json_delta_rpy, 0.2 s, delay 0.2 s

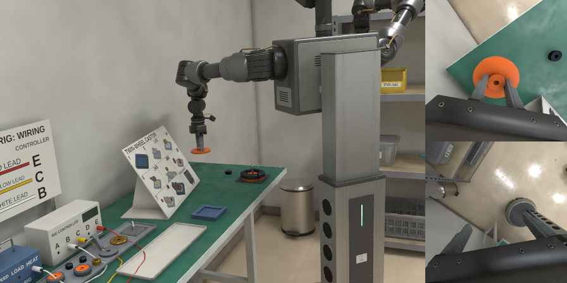R 423 -447 443, 0 0 -100, -99 -16 0, 110. L 603 363 106, 0 0 -100, -100 -1 0, 35. Base. Camera -1406 919 631, 93 -29 -23, -31 -95 -8

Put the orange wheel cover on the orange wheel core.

{"left": {"position": {"x": 0.0, "y": -0.8, "z": 0.6}, "grip": 0.00}}
